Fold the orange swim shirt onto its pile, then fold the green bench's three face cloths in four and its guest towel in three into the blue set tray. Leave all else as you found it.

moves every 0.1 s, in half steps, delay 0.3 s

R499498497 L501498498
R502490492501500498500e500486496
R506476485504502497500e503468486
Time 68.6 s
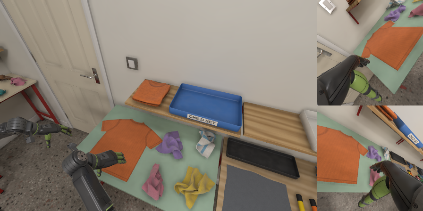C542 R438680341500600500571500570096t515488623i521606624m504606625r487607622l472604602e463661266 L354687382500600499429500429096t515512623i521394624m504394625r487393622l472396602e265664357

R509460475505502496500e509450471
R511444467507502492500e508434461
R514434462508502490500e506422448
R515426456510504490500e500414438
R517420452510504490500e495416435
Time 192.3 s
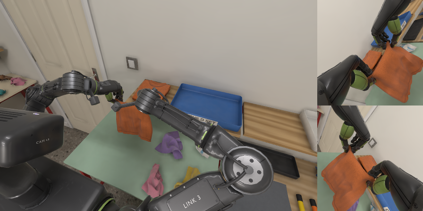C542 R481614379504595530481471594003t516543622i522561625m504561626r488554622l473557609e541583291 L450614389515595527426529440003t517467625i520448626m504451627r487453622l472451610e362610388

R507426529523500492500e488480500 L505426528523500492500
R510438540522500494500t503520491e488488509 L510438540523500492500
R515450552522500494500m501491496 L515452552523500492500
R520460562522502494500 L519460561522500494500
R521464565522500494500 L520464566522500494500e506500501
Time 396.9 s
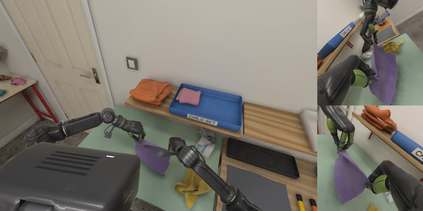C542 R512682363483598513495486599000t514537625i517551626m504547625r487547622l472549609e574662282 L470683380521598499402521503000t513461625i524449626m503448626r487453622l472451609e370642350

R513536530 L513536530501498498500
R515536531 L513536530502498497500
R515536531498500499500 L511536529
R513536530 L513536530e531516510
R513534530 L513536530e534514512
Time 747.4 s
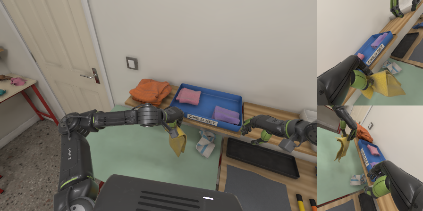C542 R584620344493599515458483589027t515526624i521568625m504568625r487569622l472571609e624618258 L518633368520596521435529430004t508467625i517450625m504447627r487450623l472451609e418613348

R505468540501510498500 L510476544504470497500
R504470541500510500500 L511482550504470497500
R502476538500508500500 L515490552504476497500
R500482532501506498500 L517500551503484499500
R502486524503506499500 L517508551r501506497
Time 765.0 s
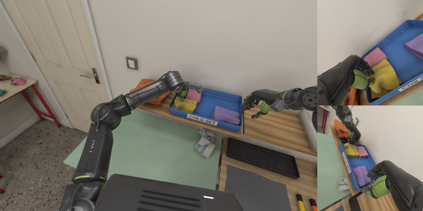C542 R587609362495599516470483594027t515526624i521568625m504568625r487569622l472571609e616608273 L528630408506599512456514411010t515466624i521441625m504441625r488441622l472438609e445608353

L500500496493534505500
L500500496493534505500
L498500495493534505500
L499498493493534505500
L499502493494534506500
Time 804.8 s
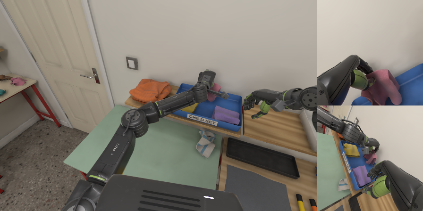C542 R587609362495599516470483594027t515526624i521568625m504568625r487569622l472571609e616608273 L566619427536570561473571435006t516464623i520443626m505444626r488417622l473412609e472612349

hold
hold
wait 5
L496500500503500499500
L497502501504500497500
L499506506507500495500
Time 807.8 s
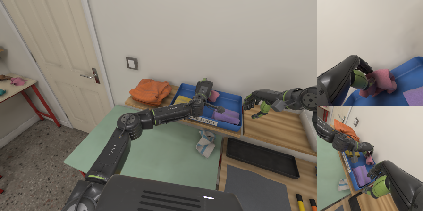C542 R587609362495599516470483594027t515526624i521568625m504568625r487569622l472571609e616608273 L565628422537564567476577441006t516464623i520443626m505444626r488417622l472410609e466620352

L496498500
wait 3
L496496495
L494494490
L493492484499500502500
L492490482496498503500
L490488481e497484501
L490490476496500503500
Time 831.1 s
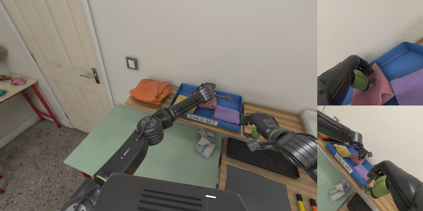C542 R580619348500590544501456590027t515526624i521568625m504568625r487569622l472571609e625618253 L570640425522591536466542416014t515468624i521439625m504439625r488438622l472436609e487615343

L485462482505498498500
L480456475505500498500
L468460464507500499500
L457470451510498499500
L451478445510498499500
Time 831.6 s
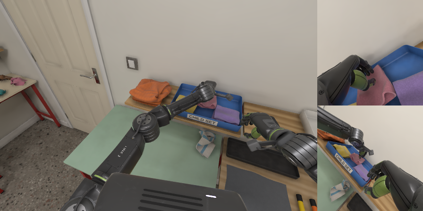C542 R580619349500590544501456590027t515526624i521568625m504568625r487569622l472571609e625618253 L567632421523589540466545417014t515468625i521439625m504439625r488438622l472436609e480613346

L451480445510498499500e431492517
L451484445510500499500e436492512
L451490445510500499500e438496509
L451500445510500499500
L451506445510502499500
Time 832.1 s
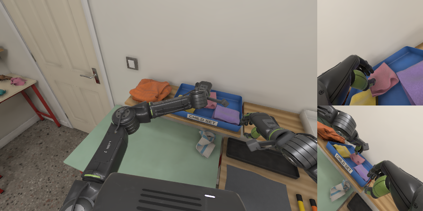C542 R580619349500590544501456590027t515526624i521568625m504568625r487569622l472571609e625618252 L555627409524584548468554422014t515468625i521439625m504439625r488438622l472436609e460611352

L451512445510502499500
L449512444511502497500
L449512444511502497500
L451512445510502499500e454506497
L455510450510502499500
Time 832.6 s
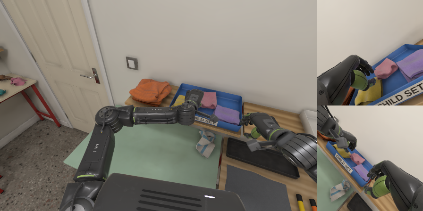C542 R580619349500590544501456590027t515526624i521568625m504568625r487569622l472571609e625618252 L542629394527578556469562428014t515468625i521439625m504439625r488438622l472436609e444614354

L461508455508500498500
L469508465505500498500
L478506474504500500500
L487502486
L494500494500500500500
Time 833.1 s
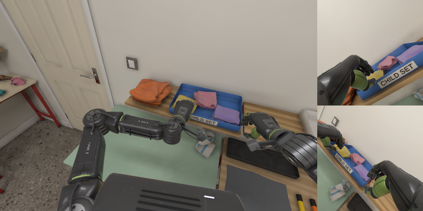C542 R580619348500590544501456590027t515526624i521568625m504568625r487569622l472571609e625618252 L531631382529572563470569435014t515468625i521439625m504439625r488438622l472436609e434617353

hold
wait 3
L500498500
L501498498
L501498498
hold
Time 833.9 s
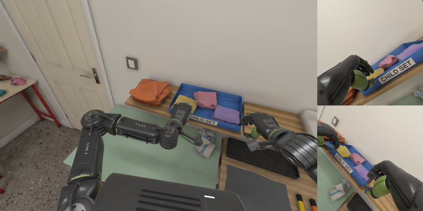C542 R580619349500590544501456590027t515526624i521568625m504568625r487569622l472571609e625618252 L530632381529572563470570435014t515468625i521439625m504439625r488438622l472436609e433617353

hold
hold
R494512494503502499500t500491500i500508500m500509500r500508500l500508500 L489506491497502501500t500508500i500492500m500492500r500492500l500492500
R489530491503504499500 L477514485495506504500
R483548486503508499500 L465524476493510505500
R480562482503512499500 L458532469488512505500e449504485
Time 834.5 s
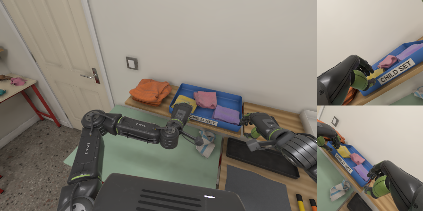C542 R580619349500590544501456590028t515526624i521569625m504568625r487569622l472571609e626618252 L530632381529572563470569435015t515468625i521439625m504439625r488438622l472436609e433618353

R477576480503514499500l500501500 L451540466485514506500m500499500e436506480
R475584479504514500500 L450544467486516508500e431510475
R476586486504512500500e499528502 L462560479489516508500e442522477
R478588495503510499500e492548514 L477574492492516507500e454530476
R480586503503510499500e487560520 L484578500493516505500e460532482
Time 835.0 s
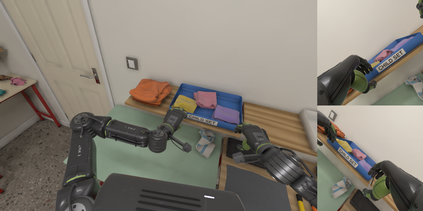C542 R575638344506588547510453588044t515517624i521576625m504577625r487577622l472579609e626626250 L519642372531580551457560432030t515476624i521431625m504431625r488430622l472428609e417620348

R481590505503510499500e484562521 L484580500493516505500e465530481
R481588505503510499500e482556520 L482578499493516505500e468528480
R481590505503510499500e479558518 L485578498494516503500e475526484
R484588512503508499500e478556515 L489578503495516504500
R490588517503508499500e477554512 L493580508495514504500
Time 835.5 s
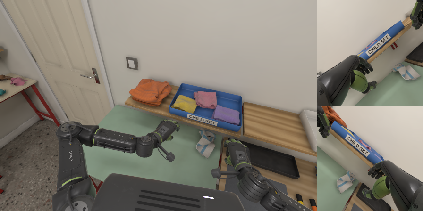C542 R571660345510587548517451585045t515517624i521576625m504577625r487577622l472579609e622640255 L514662371534585541446553435030t515476624i521431625m504431625r488430622l472428609e407628343

R495586525504508500500e475552511 L500578512496514503500
R498584529504506500500e473548512 L504576514499514502500
R499578527503506499500e475542511 L505572512499512502500
R499568522503506499500e475536511 L503564511497510501500
R498552515 L504548509499508502500
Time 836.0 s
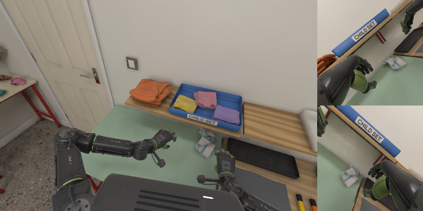C542 R568687351514586550524448582045t515517624i521576625m504577625r487577622l472579609e616655259 L513686374536587532434549442030t515476624i521431625m504431625r488430622l472428609e405635341

R499538511503502499500 L504532505499506502500
R500518504 L502514501
hold
R501498498
hold
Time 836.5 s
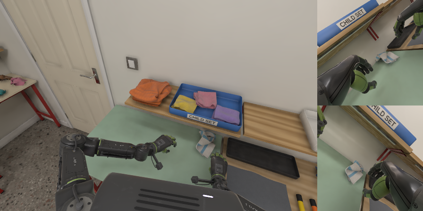C542 R568700355516585551526447580045t515517624i521576625m504577625r487577622l472579609e611662260 L514698376537588528430547446030t515476624i521431625m504431625r488430622l472428609e407640341

hold
hold
R501496498 L501498498
R504496497
L501498498
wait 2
R502504505497502501500t500505500i500496500m500495500r500495500l500496500
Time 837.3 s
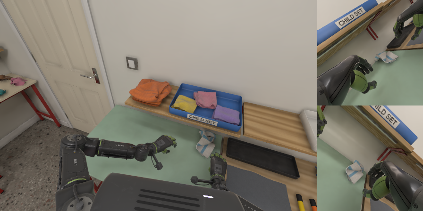C542 R568700355516584551526447580045t515517624i521576625m504577625r487577622l472579609e611662260 L514698376537588529430547446030t515476624i521431625m504431625r488430622l472428609e407640341

R501512514492506502500
R502518524489510503500t500505500i500496500m500495500r500495500l500496500
R505524532488512505500t500505500i500496500m500496500r500496500l500496500
R507530536485514506500i500496500l500496500
R507532541483516506500t500505499i500498500e470502545
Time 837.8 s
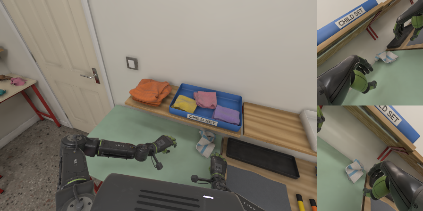C542 R569702357517587547529450581037t515521625i521573625m504572625r487573622l472576609e609663264 L514698376537588529430547446030t515476624i521431625m504431625r488430622l472428609e407640341

R508532543482516508500t500501500i500499500e468498549
R510532544482514508500
R511528545482514508500
R512524548482514511500
R511522550482516511500
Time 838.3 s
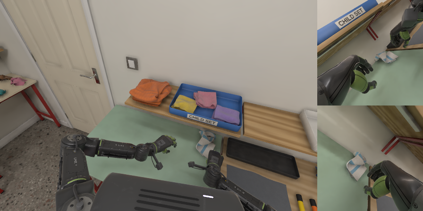C542 R571712368516594531543465583028t515526624i521569625m504569625r487570622l472572609e601663275 L514698376537588529430547446030t515476624i521431625m504431625r488430622l472428609e407640341

R512522548482516511500
R512520544484512512500
R514520537485510510500
R511514529489510508500
R507510520492508507500
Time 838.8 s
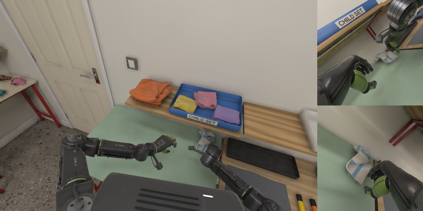C542 R574719381509599512557485580029t515525625i521569625m504569625r487570622l472572609e589662288 L514698376537588529430547446030t515476624i521431625m504431625r488430622l472428609e407640341

hold
R502498501
hold
hold
hold
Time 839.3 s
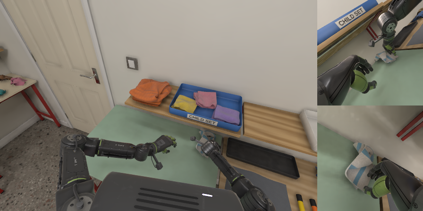C542 R576723387503600504563495577029t515525625i521569625m504569625r487570622l472572609e582660293 L514698376537588529430547446030t515476624i521431625m504431625r488430622l472428609e407640341

hold
R500506496
R500514496
R501518498
R501516498
hold
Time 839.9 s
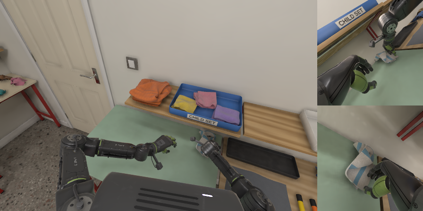C542 R576725387504600504563495577029t515525625i521569625m504569625r487570622l472572609e582661293 L514698376537588529430547446030t515476624i521431625m504431625r488430622l472428609e407640341

hold
R499498497
hold
Ri500500501
hold
R501500498
R501506498i500499500
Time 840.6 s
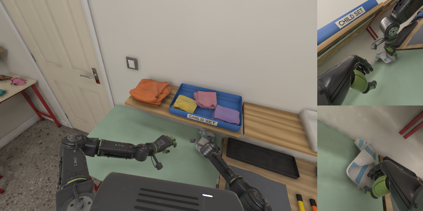C542 R576727387504600504563495577029t515525625i521569626m504569625r487570622l472572609e581662293 L514698376537588529430547446030t515476624i521431625m504431625r488430622l472428609e407640341

R501512498
R501514498
R500510496499502502500
hold
R501506494499500502500
hold
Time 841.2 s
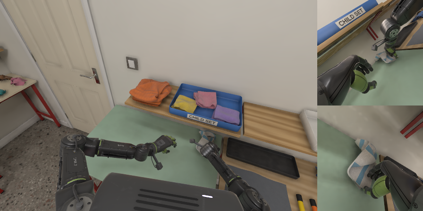C542 R576728387504600505563494577029t515525625i521568626m504569625r487570622l472572609e579662294 L514698376537588529430547446030t515476624i521431625m504431625r488430622l472428609e407640341

R500508496
R500506496i500500499
hold
hold
Ri501500500
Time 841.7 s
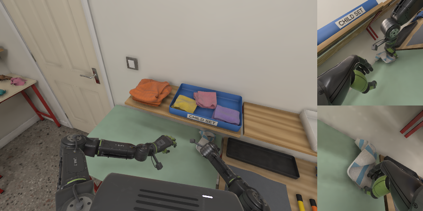C542 R576728387503600505564494577029t515525625i521569625m504569625r487570622l472572609e579662294 L514698376537588529430547446030t515476624i521431625m504431625r488430622l472428609e407640341

hold
Ri501500501
Rt500505500i500498501m500495500r500494500l500495500
Ri500497501
Rt500505500i500496500m500495500r500494500l500495500
Rt500505500i500494500m500495500r500494500l500494500
R500504496i500494500m500495500r500494500l500494500
R499504493t500505500i500499500m500495500r500494500l500494500
Rt500505500m500495500r500494500l500494500
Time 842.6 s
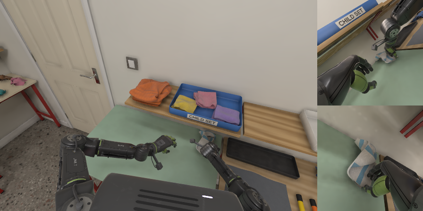C542 R576728387503600505564494577019t515531625i521567626m504563625r487562622l472565610e579662294 L514698376537588529430547446030t515476624i521431625m504431625r488430622l472428609e407640341

Rt500505500m500495500r500494500l501494500
Rt500506500m500495500r500494500l501494500
Rt500506500m500495500r500494500l500494500
Rt500507500m500494500r500494499l500494500
Rt500508499m500494499
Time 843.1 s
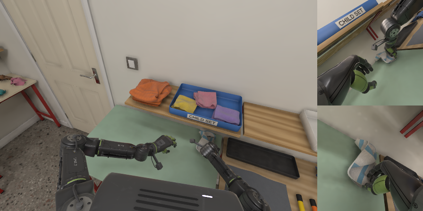C542 R576728387503600505563494577009t515537625i521567626m504555626r487552622l473555610e580662294 L514698376537588529430547446030t515476624i521431625m504431625r488430622l472428609e407640341

Rt500508499m500494499
Rt500505498i500496499m500498499r500505500l500504499
Rt501508497i500493499m500498499r500505500
Rt501513495i500490498m500496498r500502500l500502500
hold
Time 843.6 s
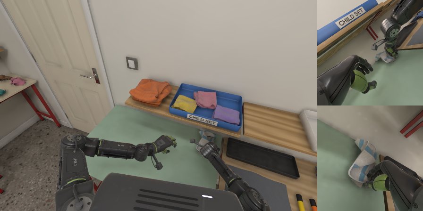C542 R576728387503600505563494577000t515543625i521567626m504549626r487548621l473550609e580662293 L514698376537588529430547446030t515476624i521431625m504431625r488430622l472428609e407640341

R500504496
Rl500499500
hold
Rt500509497i499493498
R500502496t501515494i499490497m501495497
Rt501518492i499488496m501494497
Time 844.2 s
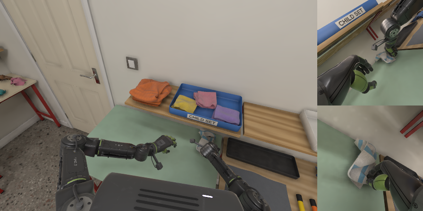C542 R576728387503600505563494577000t516550623i521563625m504548625r487550621l472552609e580662294 L514698376537588529430547446030t515476624i521431625m504431625r488430622l472428609e407640341

Rt501518492
hold
R501500494
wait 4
R500494496500500500500
R501492494
R500488491501500498500
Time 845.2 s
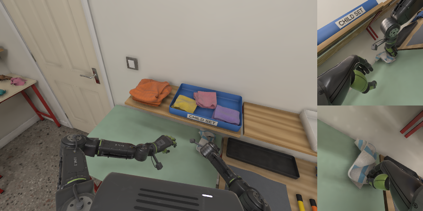C542 R576728387503600505563495577000t516551623i521563625m504547625r487550621l472552609e580662293 L514698376537588529430547446030t515476624i521431625m504431625r488430622l472428609e407640341

R499482490502500497500
R498478492
R499478493501500498500
R499482493501500498500
R498486495
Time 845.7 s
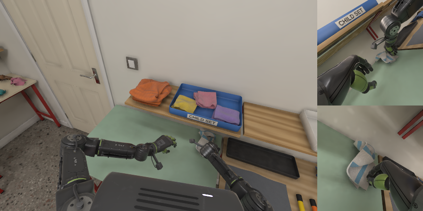C542 R575724386505600506563493577000t516554622i521562625m504546624r487550621l472552609e582662292 L514698376537588529430547446030t515476624i521431625m504431625r488430622l472428609e407640341

R500492496t501512494m500499498r500501500l500501500
Rt501511493
hold
hold
R502500501506500497500t501510495i500490497l500501500
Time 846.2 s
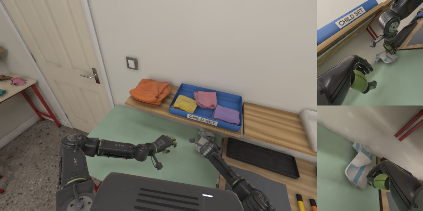C542 R575722385506600506563492577000t516554621i521562625m504547624r487550621l472552609e584662292 L514698376537588529430547446030t515476624i521431625m504431625r488430622l472428609e407640341

R504500505510500494500t500501498i500495498m500505500r500506501l499506501
R504502505511498492500t499482503i500504500m500513502r500511501l499512501
R504500505510498494500t499473504i500510501m499523503r500520500l500515500
R503500502506500497500i500510501m500519502l501512499
Rt499482501m500513500r500511500l501507499
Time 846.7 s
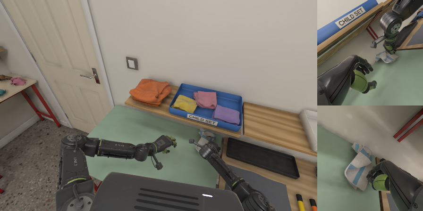C542 R576723387510599512562484577000t516546622i521563625m504554624r487559622l471561610e584663291 L514698376537588529430547446030t515476624i521431625m504431625r488430622l472428609e407640341

Rl501507499
hold
hold
Rt500499500l500501500
hold
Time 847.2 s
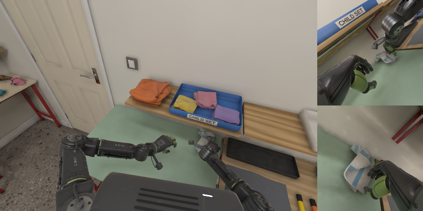C542 R576723387511598514562482576035t515522624i521572625m504572625r487573622l473575609e583663291 L514698376537588529430547446030t515476624i521431625m504431625r488430622l472428609e407640341

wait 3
R501504498
R501510498
R501512498498500499500
R503512499
R501506498
hold
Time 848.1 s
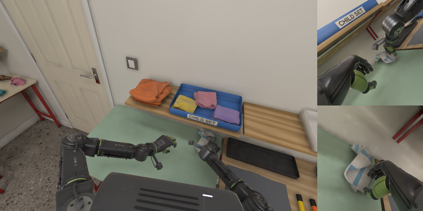C542 R576725387511598513562483576035t515522624i521572625m504572625r487573622l473575609e582664291 L514698376537588529430547446030t515476624i521431625m504431625r488430622l472428609e407640341

hold
hold
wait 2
R501504498
R503512499
R501516498
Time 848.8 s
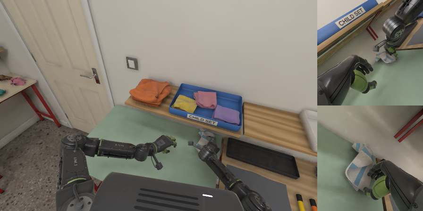C542 R576726387511599513562483577035t515522624i521572625m504572625r487573622l473575609e582664291 L514698376537588529430547446030t515476624i521431625m504431625r488430622l472428609e407640341

R502514497502502501500
R502512497
hold
R502508497
Rt501499501
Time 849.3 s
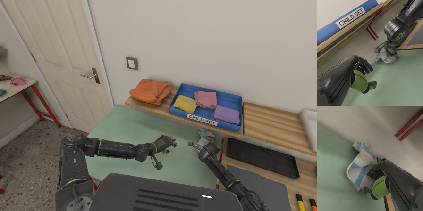C542 R576728388511598514563482576035t514522624i521572625m504572625r487573622l473575609e580665291 L514697376537588529430547446030t515476624i521431625m504431625r488430622l472428609e407640341

Rt502499501
R503506495i499500500
hold
hold
Rt502499500
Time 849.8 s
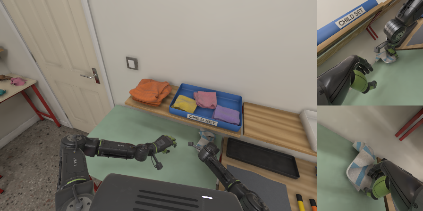C542 R576728388511598514563483576035t514522625i521572625m504572625r487573622l473575609e580665291 L514698376537588529430547446030t515476624i521431625m504431625r488430622l472428609e407640341

R502508497498500499500
R502508497496500503500i501501500
R502506497495500502500
R502506497495500502500t502498500
hold
hold
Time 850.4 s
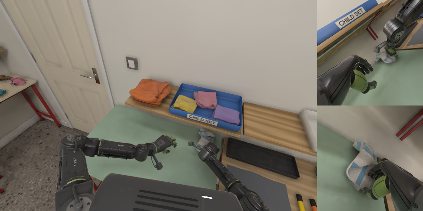C542 R576728388510599511562485577035t515522624i521573625m504572625r487573622l473575609e580665292 L514698376537588529430547446030t515476624i521431625m504431625r488430622l472428609e407640341

hold
Rt500503500i500496500m500495500r500494500l500495500
R503506499t500504500
R504506500i500496500m500495500r500494500l500495500
R504504500t500503500i500495500m500495500r500494500l500495500
R504504500t500503500m500495500r500494500l500495500
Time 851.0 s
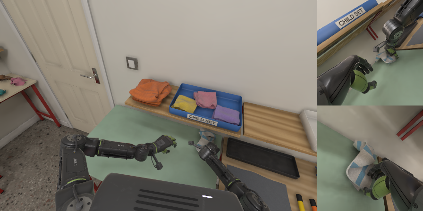C542 R577729388509599510563486577031t515523624i521571625m504568625r487568622l473571609e579664292 L514698376537588529430547446030t515476624i521431625m504431625r488430622l472428609e407640341

R504506500t500503500i500496500m500495500r500494500l500495500
R504506500t500503500i500496500m500495500r500494500l500495500
R504506500t500504500i500496500m500495500r500494500l500495500
R504504500i500496500m500495500r500494500l500496500
R503504499499500502500t500504500i500496500m500495500r500494499l500495500
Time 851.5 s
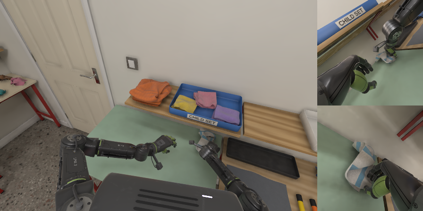C542 R578729389510599511563486577020t515527624i521564625m504560625r487559622l472563609e578664293 L514698376537588529430547446030t515476624i521431625m504431625r488430622l472428609e407640341

R503506499t500504500m500495500r500494499l500495500
R504506500t500505500i500496500m500494499r500494500l500495500
Rt500505500m500494500r501495500l500495500
Rt500506500i500497501m500495500l500495500
R502506497t499507500i500496501m500495500l500495500
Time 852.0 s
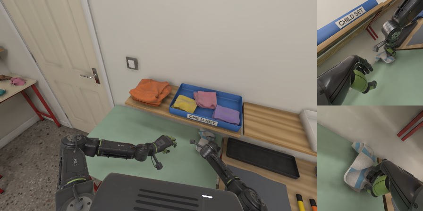C542 R579728390509599511563486577010t515531624i521559625m504554626r487550622l472556609e578663294 L514698376537588529430547446030t515476624i521431625m504431625r488430622l472428609e407640341

Rt499508499i500495500
Rt500503499i500493499m500496499l501498500
Rt500507498i500496499
Rt500512497i500495498m501496498
Rt501516495i500493497m501496497
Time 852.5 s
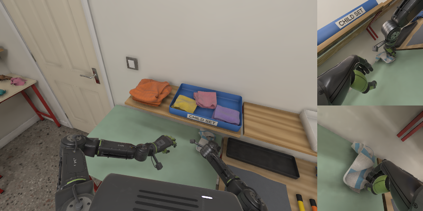C542 R579728391509599511563486577004t515533625i521555626m504549626r488547621l472549609e578663294 L514698376537588529430547446030t515476624i521431625m504431625r488430622l472428609e407640341

Rt501516495
Rt501516495m500495497
R498504495t502522492i499490496m500492496
Rt502525490i498488495
R500502496
Ri499488495m502492496
hold
R501502494
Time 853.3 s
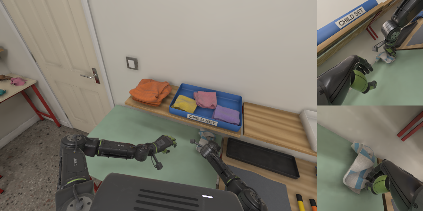C542 R579728391509599511563486577000t515537625i520554625m503549626r488547621l473549609e578663294 L514698376537588529430547446030t515476624i521431625m504431625r488430622l472428609e407640341

hold
R500500496
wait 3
Le497516494
Le493534484
Le491542479
